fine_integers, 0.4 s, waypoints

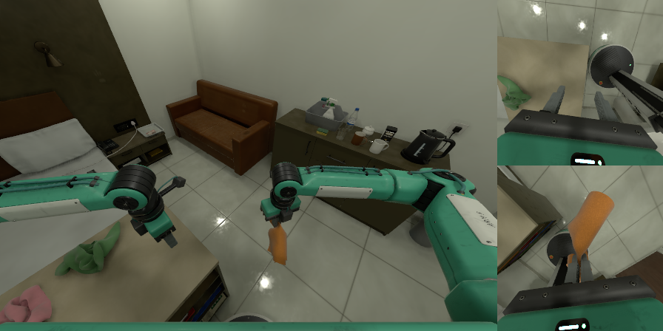R 427 -96 1116, -1 0 -100, 34 -94 0, 4. L 359 234 1171, 0 0 -100, -71 -70 0, 60. Base. Head 0 42. Camera 139 -1 1638, 74 0 -67, 0 -100 0
42691,-9567,111603,-30902,-5470,90,432,35855,23356,117146,-28954,12088,15,5952,0,0,0,-5,7347

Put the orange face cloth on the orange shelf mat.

42685,-9459,111699,-30893,-5635,78,0,35819,23471,117116,-28935,12118,4,5952,-525,-355,-1259,-4,7447
